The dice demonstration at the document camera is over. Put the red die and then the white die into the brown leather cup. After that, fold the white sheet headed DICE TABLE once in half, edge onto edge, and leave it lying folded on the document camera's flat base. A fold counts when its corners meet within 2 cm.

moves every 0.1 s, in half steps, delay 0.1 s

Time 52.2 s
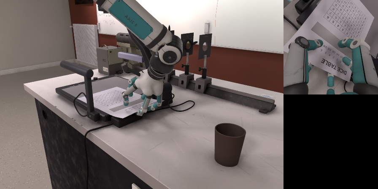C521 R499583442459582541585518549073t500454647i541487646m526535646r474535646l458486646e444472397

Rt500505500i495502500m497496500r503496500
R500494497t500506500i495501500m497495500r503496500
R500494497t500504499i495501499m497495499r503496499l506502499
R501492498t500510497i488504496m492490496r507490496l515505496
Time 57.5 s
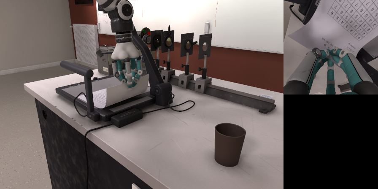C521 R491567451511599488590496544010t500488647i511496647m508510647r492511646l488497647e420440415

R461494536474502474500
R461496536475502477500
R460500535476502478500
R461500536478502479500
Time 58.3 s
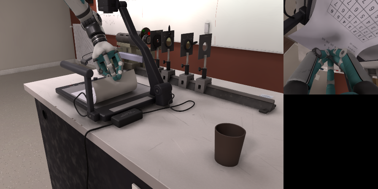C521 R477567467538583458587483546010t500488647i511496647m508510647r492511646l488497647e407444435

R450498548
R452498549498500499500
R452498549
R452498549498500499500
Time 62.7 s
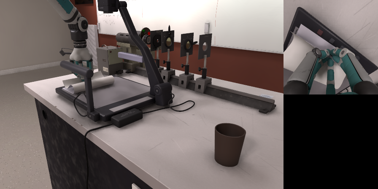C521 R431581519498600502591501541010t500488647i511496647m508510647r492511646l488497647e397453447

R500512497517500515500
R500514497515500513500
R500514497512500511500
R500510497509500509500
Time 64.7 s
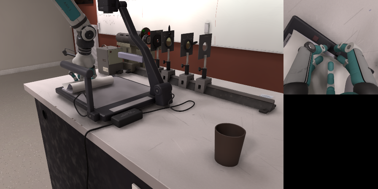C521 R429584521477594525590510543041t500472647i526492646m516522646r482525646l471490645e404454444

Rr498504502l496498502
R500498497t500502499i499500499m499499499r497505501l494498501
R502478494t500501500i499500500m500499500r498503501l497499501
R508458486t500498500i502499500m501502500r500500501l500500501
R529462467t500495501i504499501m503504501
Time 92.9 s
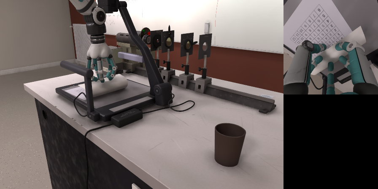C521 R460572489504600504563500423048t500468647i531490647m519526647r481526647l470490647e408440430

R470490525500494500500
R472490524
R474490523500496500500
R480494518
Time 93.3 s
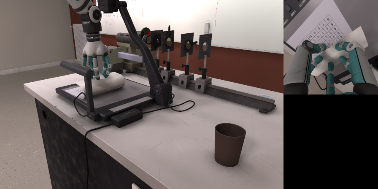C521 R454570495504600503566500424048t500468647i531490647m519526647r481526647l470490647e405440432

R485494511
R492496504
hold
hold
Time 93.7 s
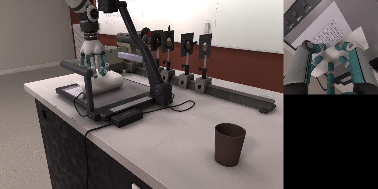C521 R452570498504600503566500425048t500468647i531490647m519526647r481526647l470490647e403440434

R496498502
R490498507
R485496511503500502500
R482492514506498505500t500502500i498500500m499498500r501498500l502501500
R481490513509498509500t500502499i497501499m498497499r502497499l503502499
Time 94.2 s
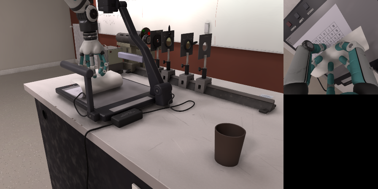C521 R451570499503600503566500425048t500468647i531490647m519526647r481526647l470490647e403440434

R481488513512498511500t500506498i492503497m495493497r505493497l509503497
R483488513513498512500t500503500i498501500m499498500r502498500l503501500
R483490513513498509500t500503501i497501501m498498501r502498501l503501501
R483492513508500506500t500502501m499499501r501499501l501500501
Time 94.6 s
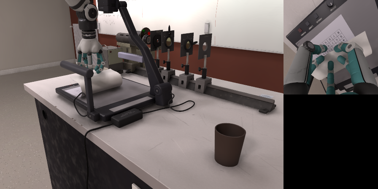C521 R446567503496599512567512427038t500473645i525492645m516521645r485521645l476492645e403439433

R482490514505500504500t500504500i497501500m498497500r502497500l503501500
R482490514t500504500i495501500m497496500r502496500l503501500
R482492514t500503499i495502498m497496498r503496498l506502498
R483494513t500501500i499500500m500500501r500499500l501500500
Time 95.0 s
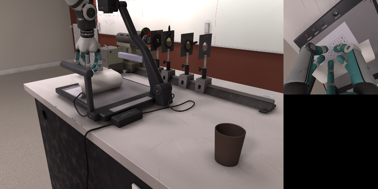C521 R443566507492598516567517428032t500476646i524492646m514520646r486519646l477493647e401439433

R486496509500498500500t500503500i498501500m499498500r502498500l503501500
R488496506t500504501i497501501m498498501r502498501l503501501
R490496507t500504500m497496500
R492496504498500499500t500505500i496501500m497496500r503496500l505502500
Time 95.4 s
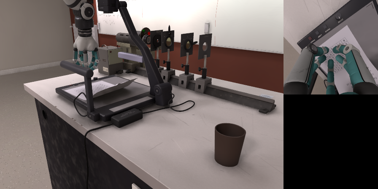C521 R440565509492598516567517428026t500480647i520493646m513517646r488517646l481494647e400439434

R494498501495500496500t500505500i495501500m497496500r503496500
Rt500501499i498501499m499498499r501498499l503501499
R498498499500500497500t500506497i491503496m495493496r505493496l509503496
Rt500501500i499501500m499499500r501499500l501500500
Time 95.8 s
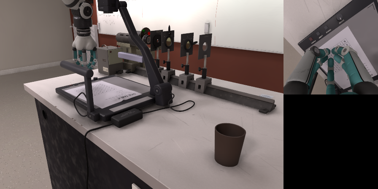C521 R438565510494599514568514428017t500485647i516494647m510514647r490513647l485495647e399439435

R500498497t500501500i498501499m499499499r501499499l502500499
Rt500504498i494502496m496494496r504494496l507502496
Rt500510495i487504492m492489492r508489492l514504492
R503504492497500500500t500507496i490503494m494492494r506492494l510503494
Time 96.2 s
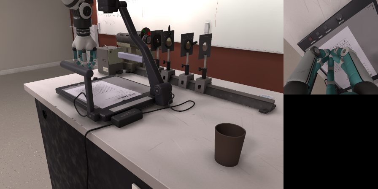C521 R439565510495599514568514428010t500487645i512496644m507510644r493510644l489496645e399439435

R511512485496500499500t500496500i502500500m501501500r499501500l498500499
R519524474494500498500t500486502i513496503m508511503r492511503l486496502
R531536461491500496500t500485502i517495503m510514503r490514503l483495503
R536544454487500493500t500488502i514496503
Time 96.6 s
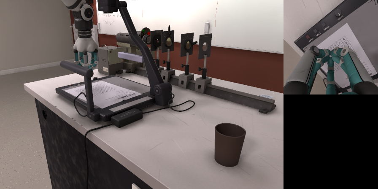C521 R441568507495599511568511427013t500484645i513496644m508511644r492511644l488496644e400440436

R534544456487500493500
R527538463489500495500
R519526474492500497500
R510518483494500498500
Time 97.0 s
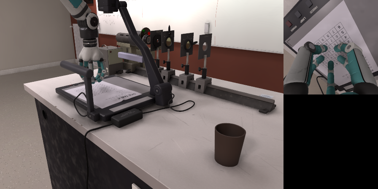C521 R448578498499600502568502427039t500472647i526492646m516522646r484522646l474492647e405445437

R507516487
R504518491
R503516492
R502516494
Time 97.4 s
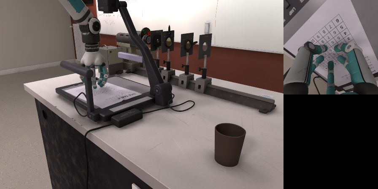C521 R450582496499600499568500427040t500472647i526492647m516522646r484523646l474492647e407448438

R502516494
R501512496
R500504497
hold
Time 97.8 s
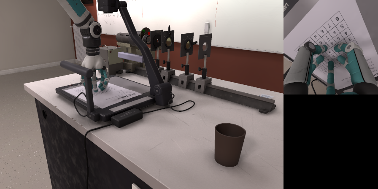C521 R451585495500600499568500427040t500472647i526492646m516522646r484523646l474492647e408450438

hold
R509502487i500499500l499499500
R522502474t500499500
R532502459500502500500i501499500
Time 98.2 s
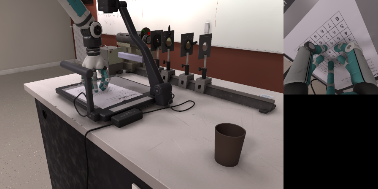C521 R452585493500600500568500427040t500472647i526492646m516522646r484523646l474491647e408450438

R541502450500504500500
R546502447
R546502447498504499500
R544502446m500501501
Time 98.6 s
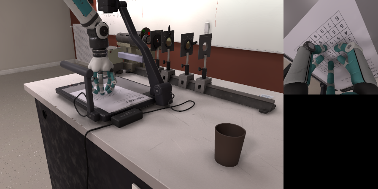C521 R460586485499600500567501426040t500472647i527491646m516522646r484522646l474491646e413449433

R544502446500502500500i501500501
R544502446500504500500l499501500
R543504447
R535504459t500501500
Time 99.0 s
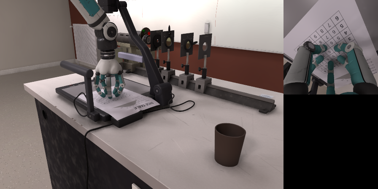C521 R471585473500600500564500424040t500471647i526491646m516522646r484522646l473491646e418448428

R525504469
R511504481
R501504491498502499500m501502501
Rl500500501
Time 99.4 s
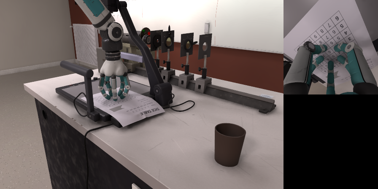C521 R476585468500600500564500423040t500472647i526491647m516522646r484522646l473492646e421449424

hold
R498502496499500502500t500499500i503500500m502504500r499502500l498499500
R499490494t500495500i507499500m505507500r496505500l494497500
R501476491t500490500i511497500m507511500r495507500l489495500
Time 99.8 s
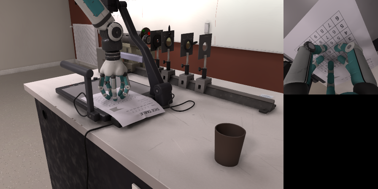C521 R476585468500600500564500423042t500472647i527491646m517523646r483523646l473492646e421449424

R511464485501496498500t500488500i511496500m507510500r493509500l489496500
R515464479503490500500t500489500i510496500m506508500r493509500l490497500
R515476476506480502500t500490500i509496500m506507500r493509500l490497500
R515488479509472501500t500490500i510496500m506508500r493509500l490497500
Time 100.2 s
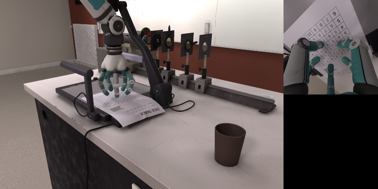C521 R478579465500600501568501427068t500458647i540487647m525534647r476533646l461487647e420445421

R516494477510468500500t500491500i509497500m505507500r494508500l490497500
R522496474510468500500t500494500r496506500
R524496470509468501500m502503500
R522496469509468501500
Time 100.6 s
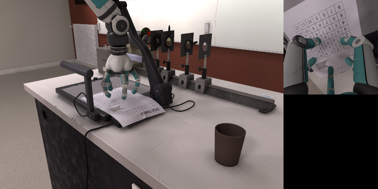C521 R482578461498600507582506442087t500448647i549484647m530541647r470541646l451484647e422444417

R521496471510466500500
R521496471510466500500
R521496471509468501500
R521496471509468501500
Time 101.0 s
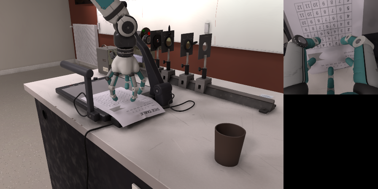C521 R488578454494599514594510468090t500448647i550484647m531543647r469543646l450484647e426444412

R523496472510468500500
R524496470510468500500
R523496472509468501500
R523496472510468503500
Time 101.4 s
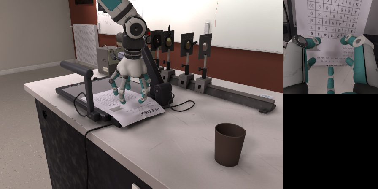C521 R493577448490598519599512493090t500448647i550484647m531543647r469543646l450484647e430447407

R523498472512468501500
R520498472510468500500
R518500476509468501500
R516500482509468501500
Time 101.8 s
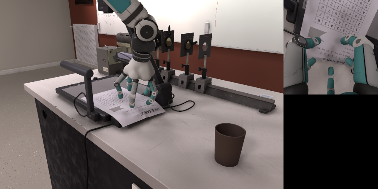C521 R498577442483596524598513518090t500447647i550484647m531543647r469543646l450484647e434451403

R513504482510468500500
R513506482512468501500
R520520475517480510500
R528534468522494518500
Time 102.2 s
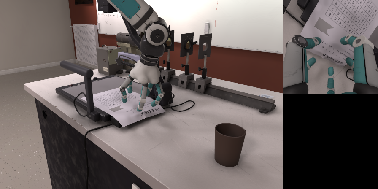C521 R501579439476593527590512541090t500447647i550484647m531543647r469543646l450484647e438456400

R522542469522500518500
R512538479520502517500
R505528489515502513500
R502520494510500507500
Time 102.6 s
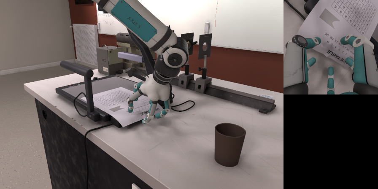C521 R505587434464584540588517544090t500447647i550484647m531543647r469543646l449484647e446473394

R500508497
R498502499502500501500
hold
hold
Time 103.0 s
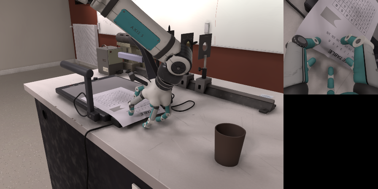C521 R506589433461582543588518545090t500447647i550484647m531543647r469543646l449484647e447479392

R491498509
R483498517500502500500
R478498521
R478496521
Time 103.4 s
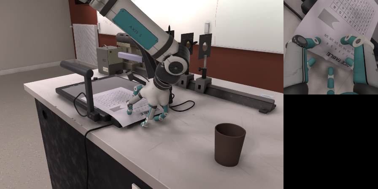C521 R504589436462582543588518544090t500447647i550484647m531543647r469543646l449484647e447478393

R479494522
R480488520
R482482514
R487478511t500502500i498501500m499499500r501499500l502500500
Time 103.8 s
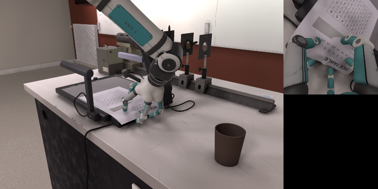C521 R500587440462582543588518544090t500447647i550484647m531543647r469543646l449484647e445474396

R494482505i497501500m498497500r502497500l503501500
R497488500t500506499i491503499m495493499r505493499l509503499
R500492497t500503500i498501500m499498500r501498500l502501500
R500494497t500504500i497501500m498497500r502497500l503501500
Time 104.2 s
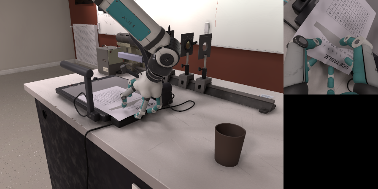C521 R499584441462582543588518544080t500451646i545485646m528539646r472539646l454485646e444471396

R500494497t500502500i497501500m498497500r502498500l503501500
R500492497t500507498i490503498m493491498r506492498l510503498
R500492497t500502500i498501500m499499500r501499500l502501500
R498494499t500504501i498501501m499498501r501498501l503501501
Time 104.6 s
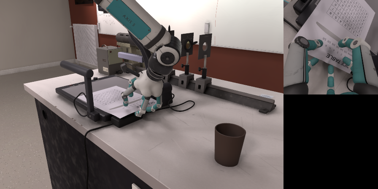C521 R499583441462582543588518544069t500456645i539487646m524533646r475534645l460487646e444470396

R498494499i499500501m499499501r501498501l501500501
R500494497t500504500i496501500m498497500l504501500
R500494497t500505500i496501500m497496500r503496500l504501500
R498494499t500504499i496501499m497497499r502497499l504501499
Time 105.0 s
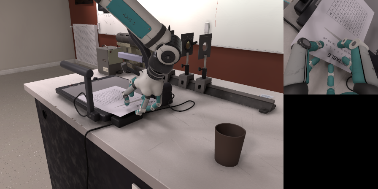C521 R500582441462582543588518544065t500460647i538488646m524532646r476533646l462488646e444469396

R497492500t500509498i489504497m493491497r507491497l511504497
Rt500502500i498501500m499499500r501499500l502501500
R496494499t500503501i498501501m499498501r501498501l502501501
R497494498t500502501i499500502m499499502r500499502l501500502
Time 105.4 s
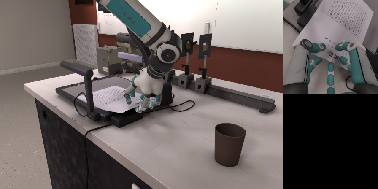C521 R499582441462582543588518544052t500466646i531490645m519527645r480528645l468490645e444469396

R498492499t500504500i497501501m498497501r502498501l503501501
R498492499t500505500i495501500m497496500r503497500l504501500
R498492499t500505500i495501500m497496500r503496500l505502500
R498494499t500504500i495502500m497495500r503496500l505502500
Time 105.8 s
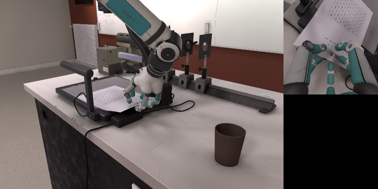C521 R499580441462582543588518544045t500470646i529491647m518525647r482526646l471490647e444468396

R498494499t500504500i495502500m497496500r502496500l505502500
R498492499t500505500i495502500m497496500r503496500l505501500
R500492497i496501500m497496500r503496500l505501500
R500494497t500505500i495501500m497496500r503496500l505501500
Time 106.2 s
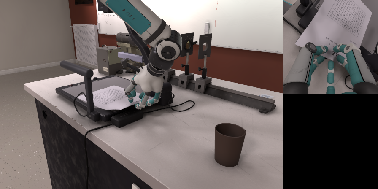C521 R500580441462582543588518544036t500475646i524492647m515520647r484522647l476492647e443467396

R500494497t500504500i496501500m497496500r503496500l505502500
R500494497t500505500i495502500m497496500r503496500l505502500
R501494496t500504500m498496500r503496500l505502500
R501494496t500502499i496501498m498497498r502497498l504501498
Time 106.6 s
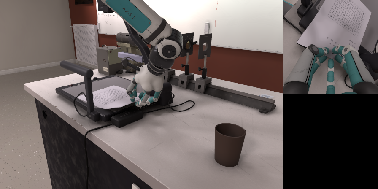C521 R500579440462582543588518544023t500481647i518494647m511515647r488517647l482494647e443467395

R500492497t500507496i489504494m493491494r506491494l511503494
R500494497t500502500i497501500m498498500r502498500l503501500
R500496497t500502502r501499502
Rt500500502
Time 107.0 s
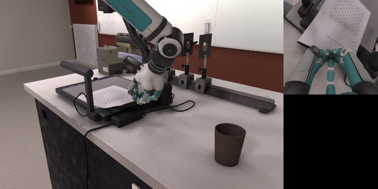C521 R500578439462582543588518544012t500486645i512496645m507511645r492512645l488496645e443467395

Rt500503498i495502497m497495497r503496497l505502497
Rt500501500i499500500m500499500r501499500l499500500
Rt500499501i501500501l499500501
Rl498499501
R497498500t500499500m501502500r499501500l499499500
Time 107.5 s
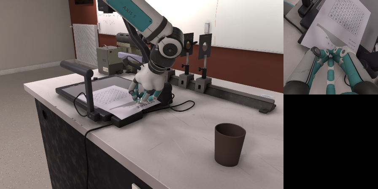C521 R501577439462582543588518544012t500486647i513496647m508511646r492511646l487496647e443467395

R489498509498500499500t500496500i504499500m503504500r497503500l496499500
R479498522t500492500i507497500m505507500r495506500l492498500
R462498542497496498500t500490500i510496500m506509501r494508501l490497501
R447498560496494495500t500492500i509497500m505507500r495507500l492497500
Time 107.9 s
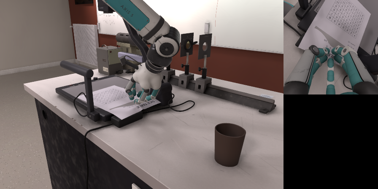C521 R498578443462582542588518544022t500480647i517494647m511515646r489515646l482495646e443465396

R435500574495494494500r497505500
R432498577495494494500t500498500m502502500l497499500
R442498567495494496500
R455500549497496498500
